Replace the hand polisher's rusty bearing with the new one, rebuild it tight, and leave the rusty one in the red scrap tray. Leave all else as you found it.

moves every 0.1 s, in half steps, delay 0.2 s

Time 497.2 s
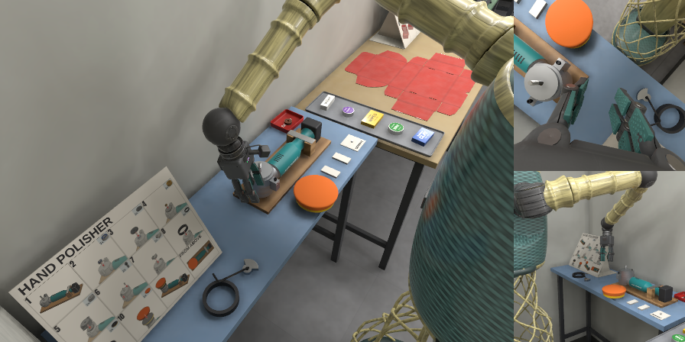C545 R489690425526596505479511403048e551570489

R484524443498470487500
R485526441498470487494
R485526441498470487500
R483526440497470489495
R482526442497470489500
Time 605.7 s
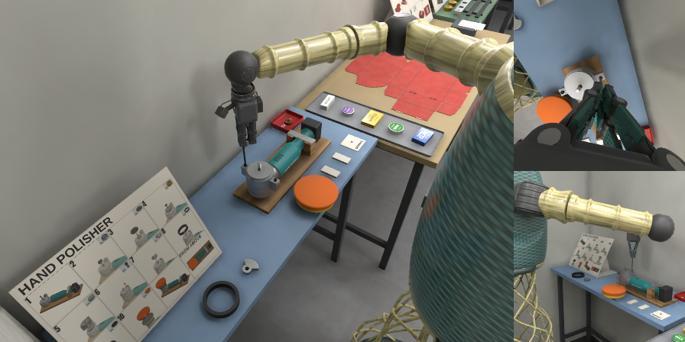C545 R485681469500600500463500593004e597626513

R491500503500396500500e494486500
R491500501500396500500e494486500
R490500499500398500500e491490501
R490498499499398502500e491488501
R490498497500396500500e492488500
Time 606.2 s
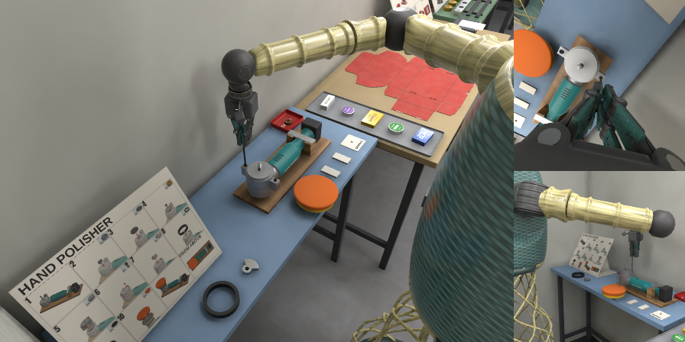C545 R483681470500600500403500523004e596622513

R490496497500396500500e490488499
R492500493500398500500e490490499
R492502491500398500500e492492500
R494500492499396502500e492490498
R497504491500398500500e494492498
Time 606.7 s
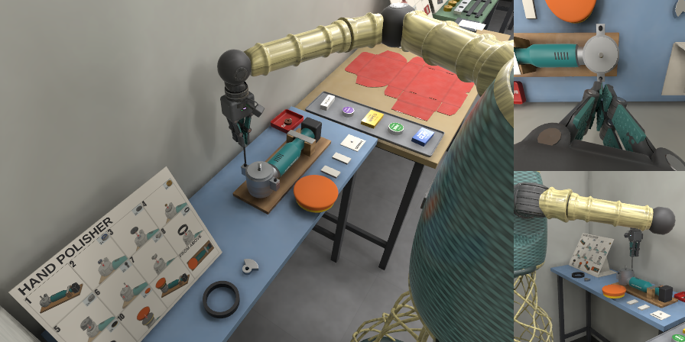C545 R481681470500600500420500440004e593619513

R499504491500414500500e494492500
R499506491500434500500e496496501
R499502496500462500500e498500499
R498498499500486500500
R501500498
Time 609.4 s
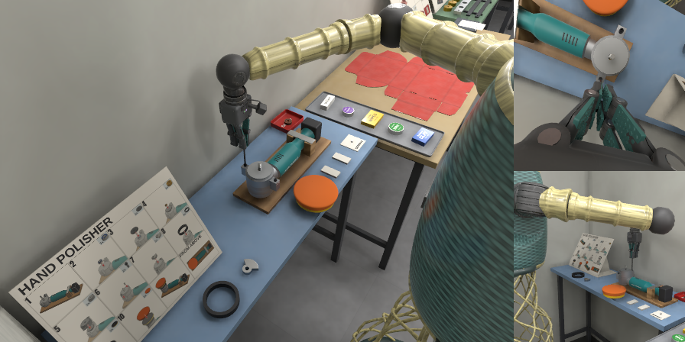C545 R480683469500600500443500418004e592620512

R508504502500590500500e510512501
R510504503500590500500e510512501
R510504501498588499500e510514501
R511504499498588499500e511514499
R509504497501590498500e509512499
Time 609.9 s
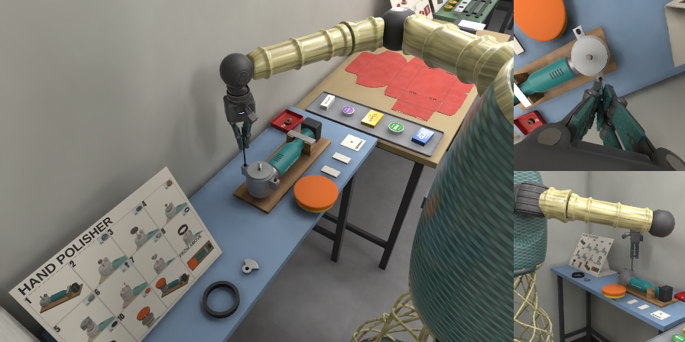C545 R482683470500600500401500487004e595622513

R509504497501590498500e507512498
R508504496500588500500e506514500
R508504496498588499500e506516500
R506504495498590499500e505516497
R504504493500586500500e503514497
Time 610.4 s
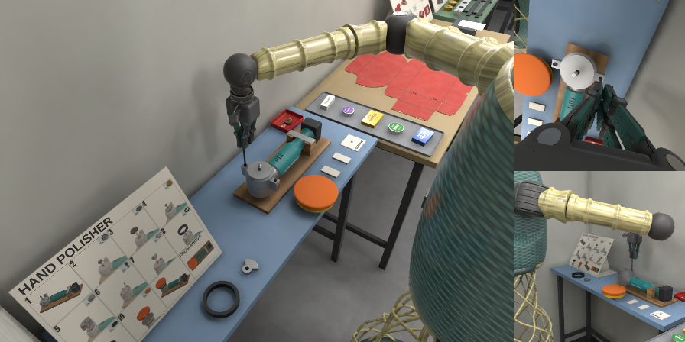C545 R485683470500600500423500563004e597625513

R502504492503570499500e501512498
R502504494501550498500
R501504498500528500500
hold
R500504500500502500500
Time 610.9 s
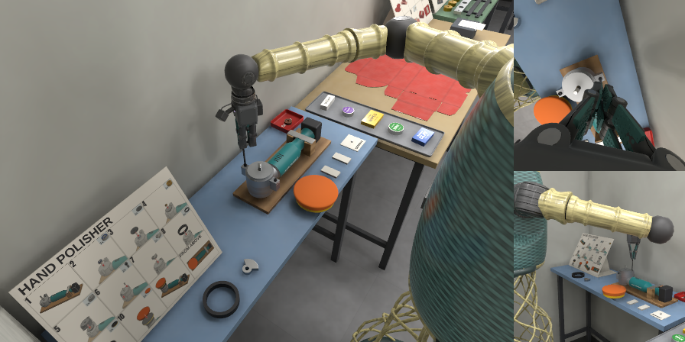C545 R485683469500600500472500596004e597628512

hold
R501504498500502500500
R501504498500512500500
R501504496500526500500
R500504494501542498500
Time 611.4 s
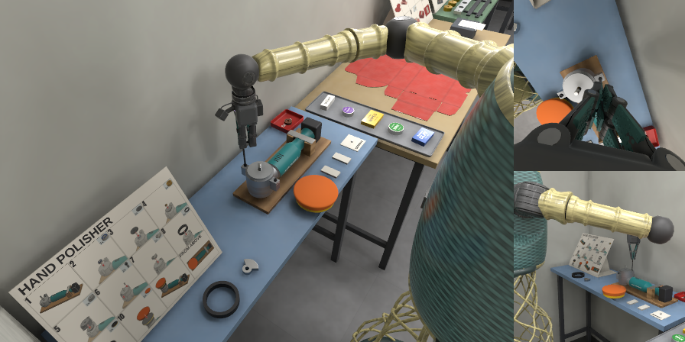C545 R486683469500600500478500598004e598628512

R500504494501556498500e497514495
R500504494500562500500e499518496
R499504496500562500500e499516496
R499504496500562500500e497514495
R497504495500562500500e497512495
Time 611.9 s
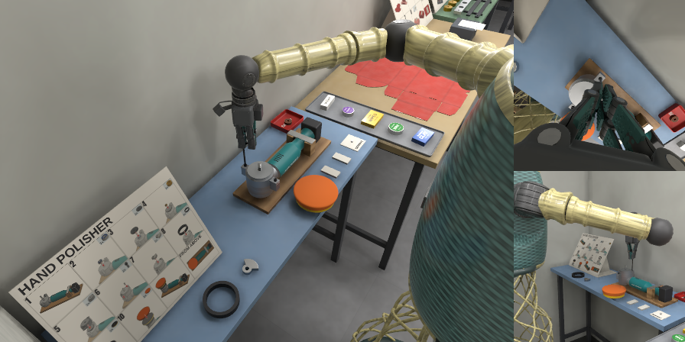C545 R486683467500600500523500597004e598631512

R497504495501562498500e495512494
R497504495501560498500e495512496
R497504497500550500500e497512497
R499504497500536500500
R500504500500520500500
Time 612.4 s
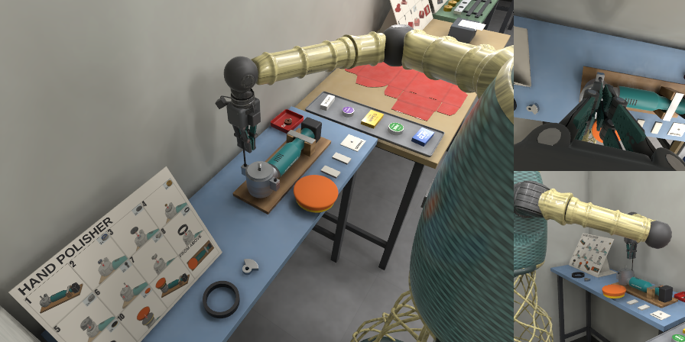C545 R485683466500600500571500570004e597634510

hold
hold
R500504500501512498500
R498504499499528497500
R496504499499544497500
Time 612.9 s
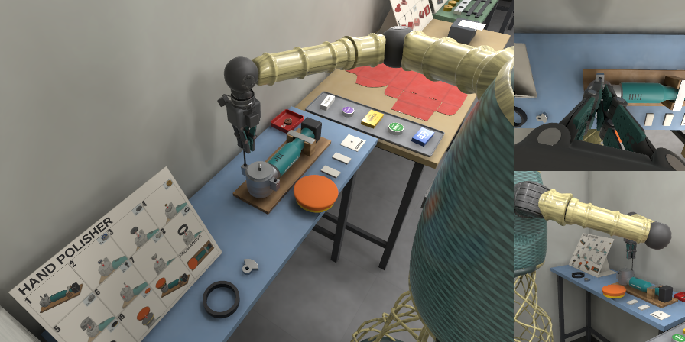C545 R485683465499600500580501560004e596635510

R496504499500556500500e495516494
R496504499500562500500e496520492
R496504499500564500500e496516492
R496504501501564498500e494514492
R496504501499564497500e494514494
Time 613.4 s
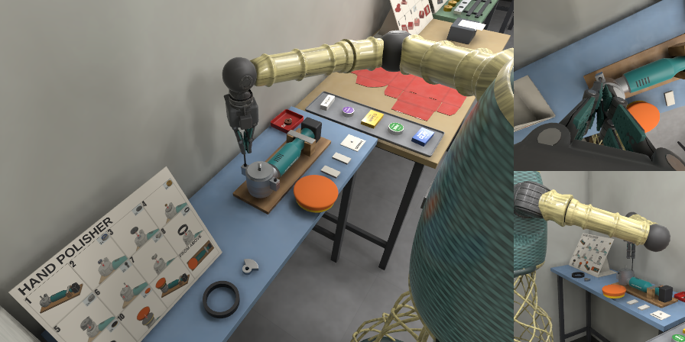C545 R484683465499600500598501519004e595637509

R495502503499564497500e495514494
R495502503500562500500e495516494
R497502503500554500500
R499502504499540497500
R501502503499524497500
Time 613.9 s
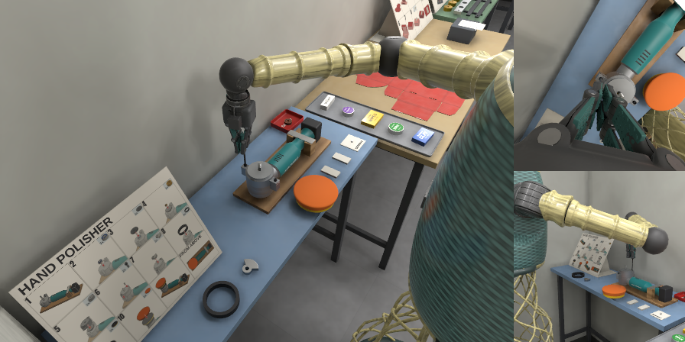C545 R482683465499600500594501466004e594640507

hold
hold
R503502503498500499500
R503500503499496497500
R504500501501492498500
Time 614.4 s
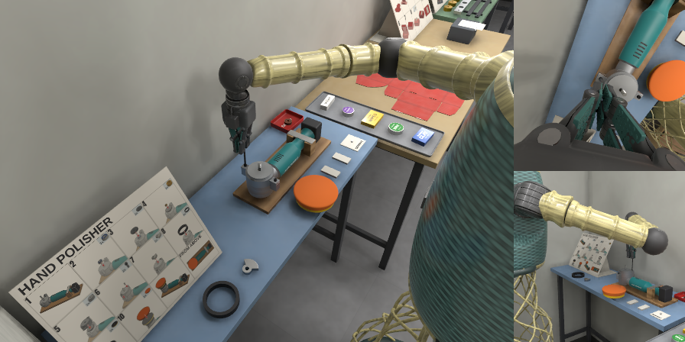C545 R482683465499600500589501455004e593641507

R504498501501492498500
R504496501501494498500
R502492501
R501490503
R501486503502498501500
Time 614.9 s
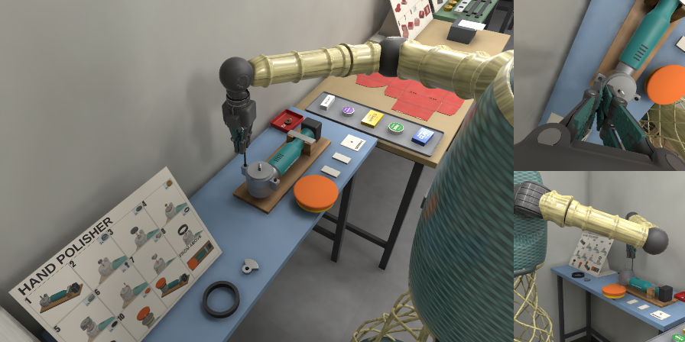C545 R482683465500600499592500460004e594641508

R502484501502486501500
R504484499503470499500e497490501
R505494497501450498500e501492503
R504500499500436500500e505490506
R506500500500432500500e506486506
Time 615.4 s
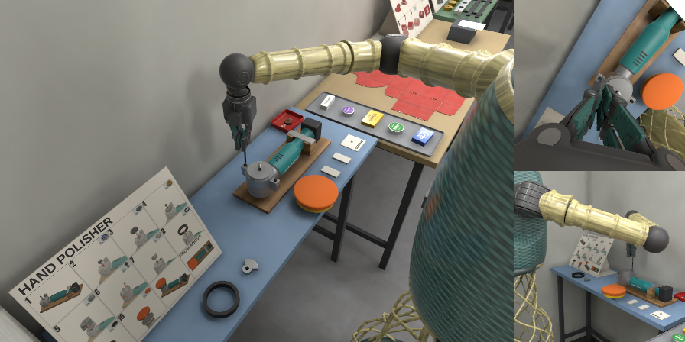C545 R482681465500600500596500471004e594639508

R506500500500432500500e506486506
R504500499500430500500e506486506
R504502499500432500500e506488506
R504502501500444500500e507490504
R503504503500460500500e505496504
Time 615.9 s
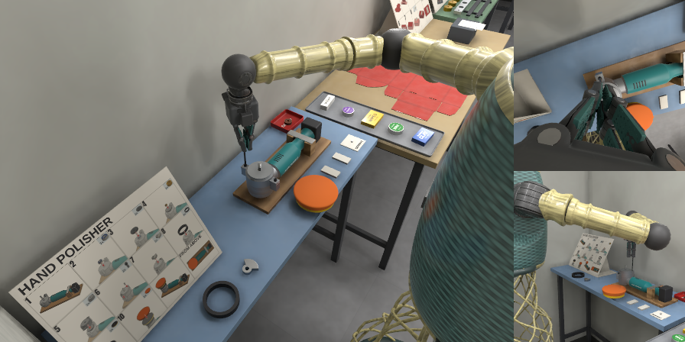C545 R484681465500600500592500539004e595636509

R502504501500480500500
hold
R500498500
R500498500500500500500
hold
hold
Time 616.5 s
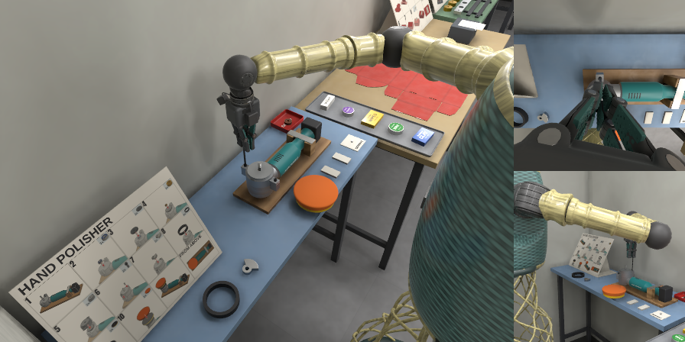C545 R485682466500600500580500560004e596634510

R501500498
hold
R501502498
R499504497
R499506497
R501504498
R503504499
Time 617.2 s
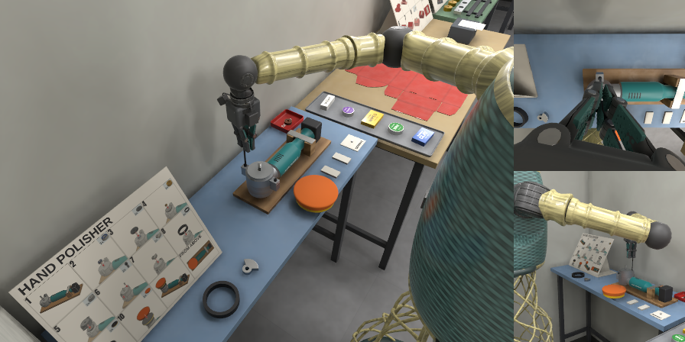C545 R485683465500600500580500560004e596635510

R501506498
R500506500
R500506500
hold
hold
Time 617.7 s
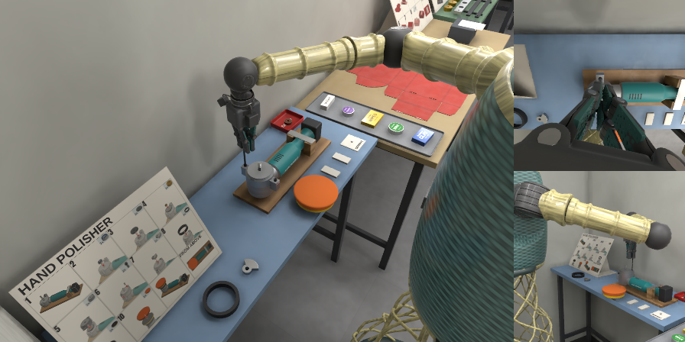C545 R485683465500600500580500560004e596635510

R500504500498504499500
R498504499498510499500
R498504499500516500500
R499504497501520498500
R498504499501524498500
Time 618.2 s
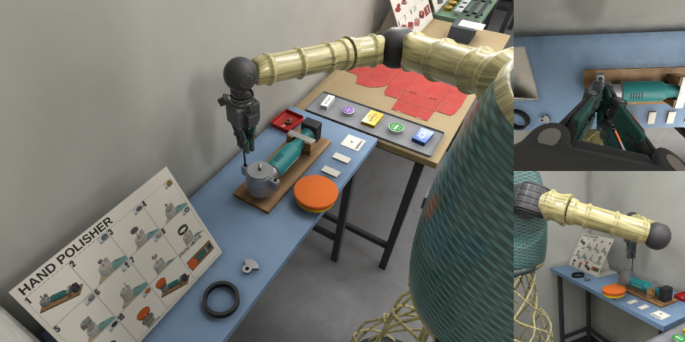C545 R484683465500600500582501557004e596635510

R499504502499528497500
R497504501499528497500
R497504501499528497500e497512495
R497504501501528498500e498514493
R498504499501528498500
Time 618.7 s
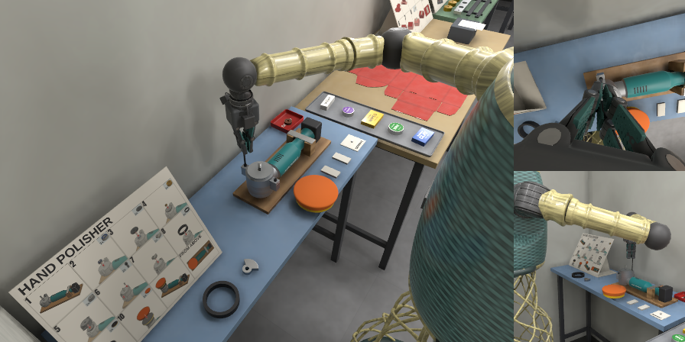C545 R484683465500600500591500541004e595635510

R498504499499524497500
R500504500499520497500
hold
hold
R499504502499512497500
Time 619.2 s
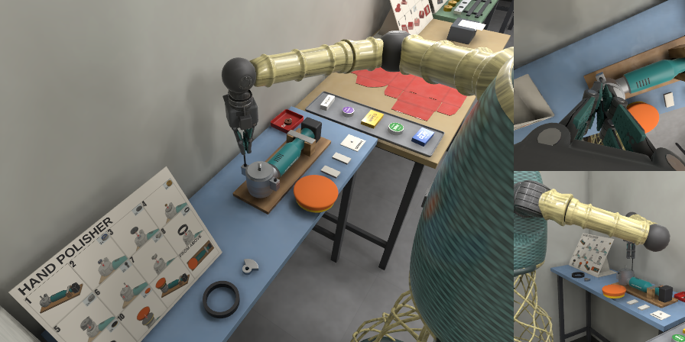C545 R483683465499600500597501526004e595637509

R499504502499516497500
R499504502499518497500
R499504502499522497500
R499504502499524497500
R499504502499524497500
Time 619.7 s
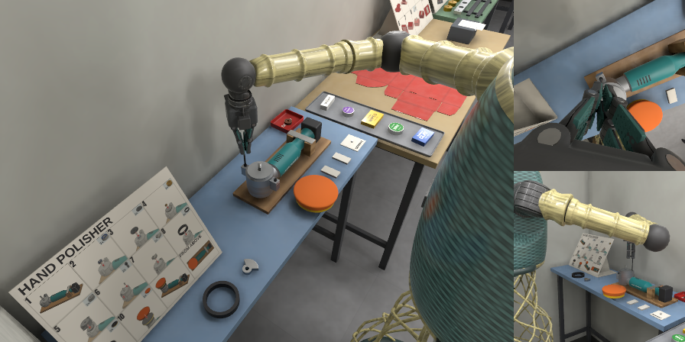C545 R483683465499600500598500521004e595637509

R499504502499522497500
R502504501499518497500
R502504501
hold
hold
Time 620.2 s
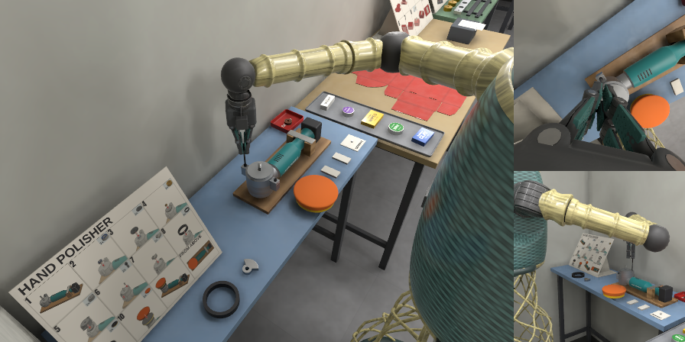C545 R483683465499600500600501507004e595638509

R502504501499510497500
R501504503499514497500
R501504503499518497500
R499504502499522497500
R499504502499524497500e499512496
R499504502499524497500e499514496
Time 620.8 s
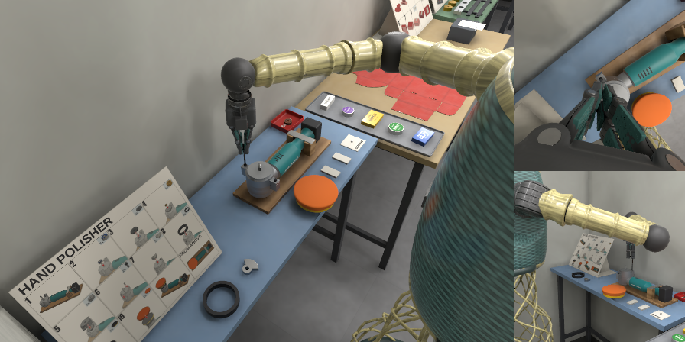C545 R483683465499600500600501503004e595638508

R501504503499520497500
R501504503499518497500
hold
hold
R501504503499502497500
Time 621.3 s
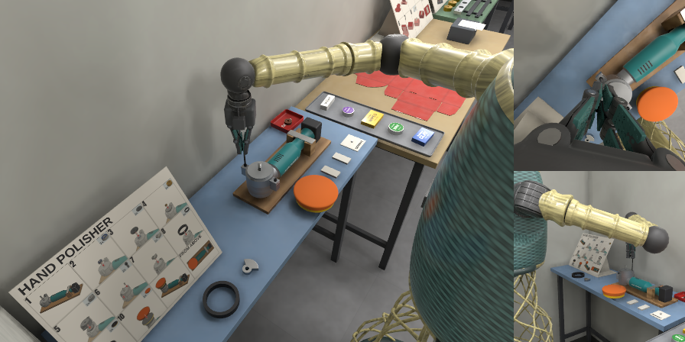C545 R482683465499600500600501491005e594639508

R501504503499496497500
R501504503501498498500
R500504500503500499500
R501502498504498499500
R501502496505496497500
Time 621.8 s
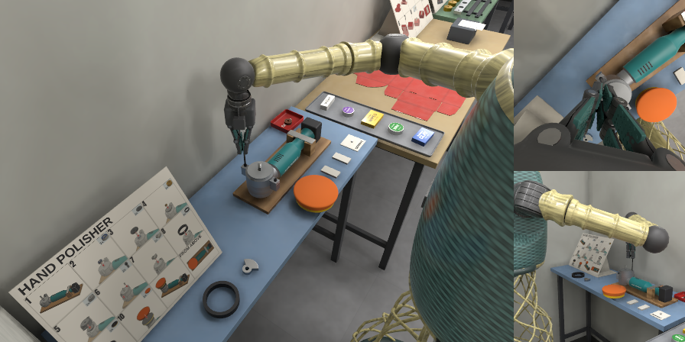C545 R483684465499600500600501494004e594639508

R501502496507496498500
R501502496506496500500
R501500496504496499500
R501500498504496499500
R501500498
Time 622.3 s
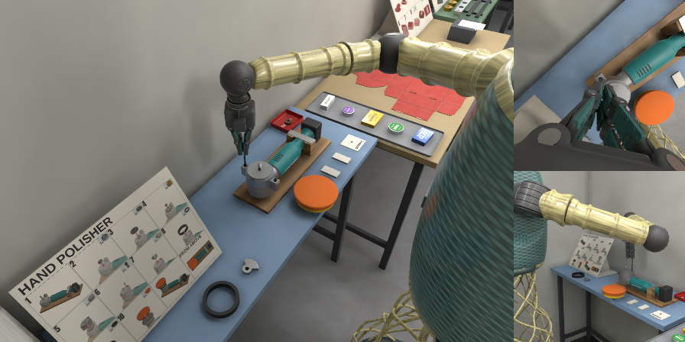C545 R483684464500600504600500498004e593638508

hold
hold
R500500500500500500514
R500500500500500500512
hold
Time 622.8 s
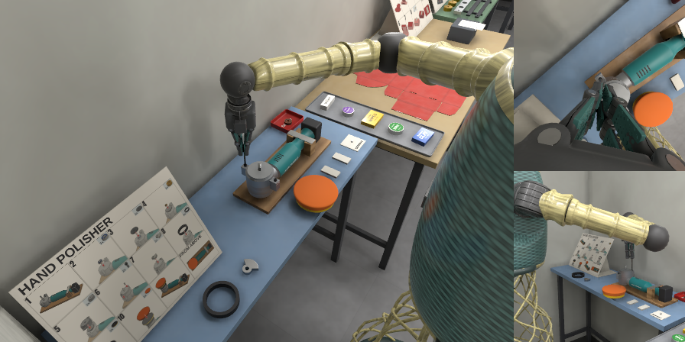C545 R483684463500600506600500500004e593638508

hold
hold
hold
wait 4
R499490497
R499482497
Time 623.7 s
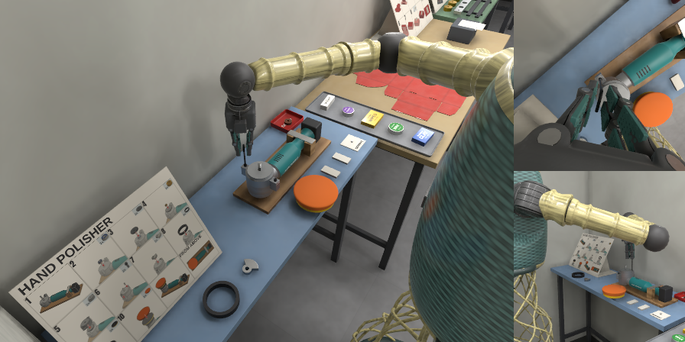C545 R483684464500600506600500500018e593638508

R501474498
R504470499
R508474500503492503500e507492504
R512486502508484507500e517496507
R515496505512476510500e526494510
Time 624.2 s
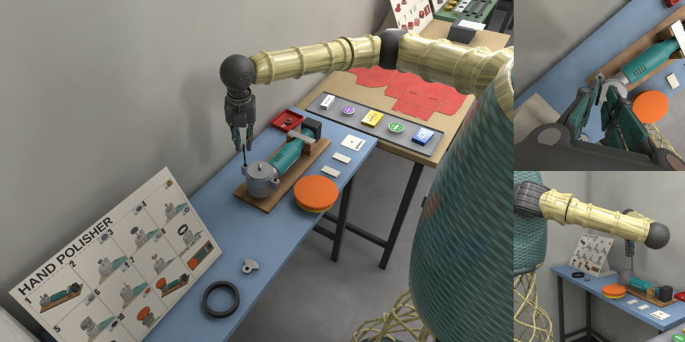C545 R483678463499600506600501500018e592635509

R517498507513470510500e532490512
R517500507515468511500e536490511
R517502505515468513500e540492513
R515504505513468512500e543494511
R517502507513468512504e545494510
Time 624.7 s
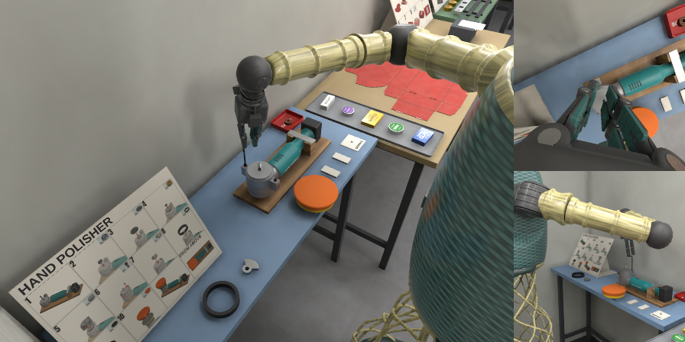C545 R487677465487598516596508526018e600633511

R517502505515468513500
R520504504515468513500
R519502506515470513500
R517502507513470512500
R515506505513468512500
